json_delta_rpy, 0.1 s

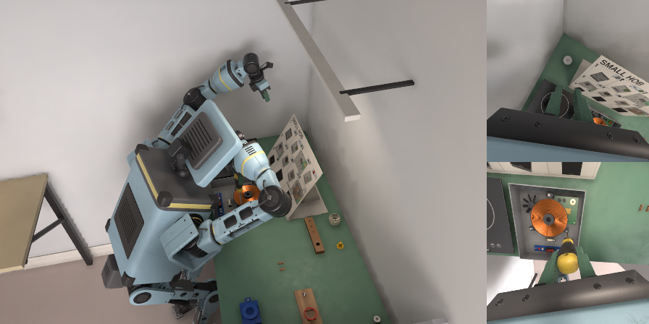R 358 -41 236, 1 -1 -100, 1 -100 1, 31. L 663 270 353, 29 -1 -96, 0 -100 1, 22. Base. Camera -68 -1159 1454, 28 67 -68, 89 -44 -8

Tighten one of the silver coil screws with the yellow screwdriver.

{"right": {"position": {"x": 0.0, "y": 0.9, "z": 0.5}, "rotation": {"roll": 0.0, "pitch": 0.3, "yaw": 11.6}, "grip": 0.20}}
